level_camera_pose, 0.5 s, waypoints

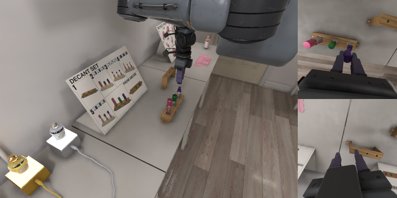R 194 482 1032, 0 100 0, -4 0 -100, 42. L 167 476 745, 0 100 0, 46 1 89, 24. Camera 1440, 0 64 77, 100 0 0
R549621508500600500496500400042 L542619436500600500546501589024

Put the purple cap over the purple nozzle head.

L544626438500600500546500589018
